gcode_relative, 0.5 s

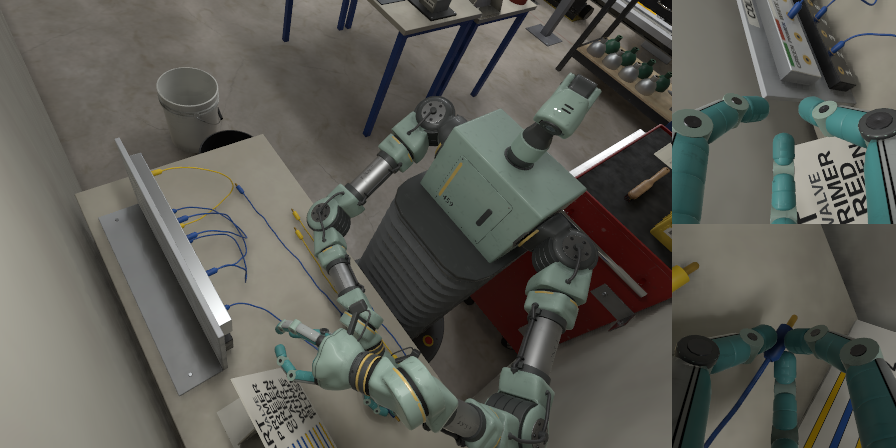R 445 266 67, 0 78 -63, 87 32 39, 10, tips 0 -15 146, 8 5 144, -12 8 147. L 629 56 331, 34 -76 -55, -88 -6 -47, 26, tips 0 21 146, 19 -10 146, -18 -11 147. Base. Camera 786 192 1018, -44 -35 -83, -81 55 20

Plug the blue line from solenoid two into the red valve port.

T1 G91 G1 X38.0 Y-87.4 Z49.3 A0.3 B-1.9 C-11.8 S0.0
T2 G91 G1 X0.0 Y0.0 Z0.0 A0.0 B0.0 C0.0 S27.1
